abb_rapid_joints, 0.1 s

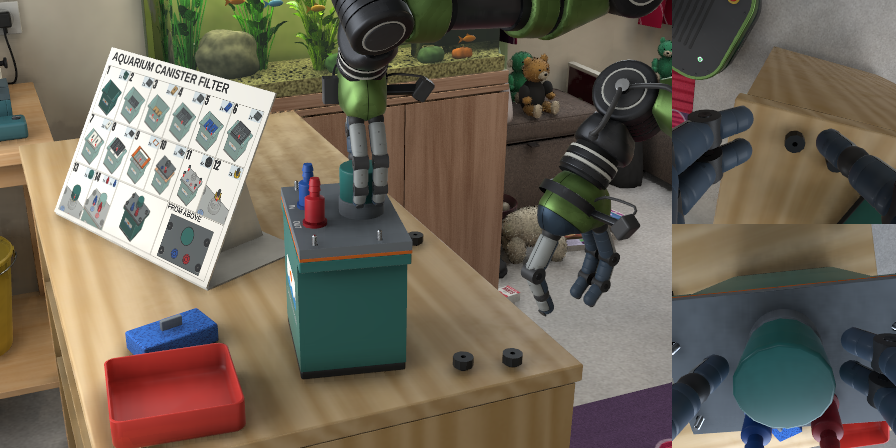R joints -28 35 61 -40 -107 -78, 637 -11 228, 0 0 -100, -15 99 0, 71, tips 0 -44 146, 12 44 146, -12 43 147. L joints -34 -15 106 -38 -74 -111, 403 94 121, 1 0 -100, 87 50 0, 40, tips 0 30 146, 12 -28 146, -12 -28 147. Torso joints 845. Base. Camera 666 1128 672, 0 -92 -40, -100 0 -2
T_ROB_R: MoveAbsJ [-28.3,35.2,60.9,-39.8,-106.7,-78.0], vmax, fine, tool0;
T_ROB_R: g_MoveTo 70.8;
T_ROB_R: Set_thumb [0.0,-44.4,145.8];
T_ROB_R: Set_index [11.5,43.9,146.5];
T_ROB_R: Set_middle [-11.5,43.2,146.7];
T_ROB_L: MoveAbsJ [-34.5,-14.5,106.4,-37.8,-74.3,-110.6], vmax, fine, tool0;
T_ROB_L: g_MoveTo 40.1;
T_ROB_L: Set_thumb [0.0,29.5,145.8];
T_ROB_L: Set_index [11.5,-27.6,146.5];
T_ROB_L: Set_middle [-11.5,-27.6,146.6];
Set_torso [844.7];
Set_base [0.0,0.0,0.0];

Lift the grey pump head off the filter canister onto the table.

T_ROB_R: MoveAbsJ [-28.2,35.0,58.5,-39.1,-104.4,-75.9], vmax, fine, tool0;
T_ROB_R: g_MoveTo 71.2;
T_ROB_R: Set_thumb [0.0,-44.7,145.8];
T_ROB_R: Set_index [11.5,43.7,147.2];
T_ROB_R: Set_middle [-11.5,43.7,146.7];
T_ROB_L: g_MoveTo 40.7;
T_ROB_L: Set_thumb [0.0,29.9,145.6];
T_ROB_L: Set_index [11.5,-28.4,146.5];
T_ROB_L: Set_middle [-11.5,-28.2,146.6];
Set_base [0.0,-0.2,0.0];
